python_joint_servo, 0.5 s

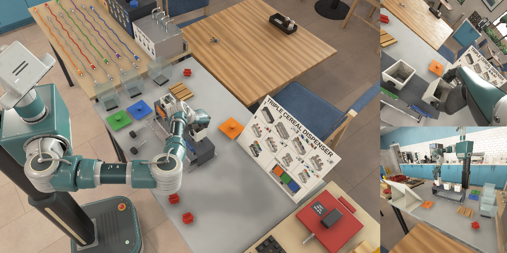R joints 85 18 -105 89 50 -55 67, 598 82 221, 1 -2 -100, 93 36 0, 52, tips 16 13 125, 23 80 126, 6 80 125, -10 43 56, -22 41 51. Torso joints 790. Base. Camera 351 -660 1320, 16 56 -82, 96 -27 0
arm.servo_j([1.490, 0.312, -1.831, 1.553, 0.866, -0.959, 1.172])
arm.gripper.move(0.052)
arm.move_thumb(0.016, 0.013, 0.125)
arm.move_index(0.023, 0.080, 0.126)
arm.move_middle(0.006, 0.080, 0.125)
arm.move_ring(-0.010, 0.043, 0.056)
arm.move_little(-0.022, 0.041, 0.051)
torso.move(0.790)
base.move(0.000, 0.000, 0.000)

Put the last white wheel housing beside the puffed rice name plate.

arm.servo_j([1.476, 0.304, -1.833, 1.543, 0.846, -0.961, 1.188])
arm.gripper.move(0.037)
arm.move_thumb(0.017, 0.040, 0.120)
arm.move_index(0.022, 0.067, 0.124)
arm.move_middle(0.006, 0.066, 0.122)
arm.move_ring(-0.011, 0.043, 0.056)
arm.move_little(-0.021, 0.041, 0.051)
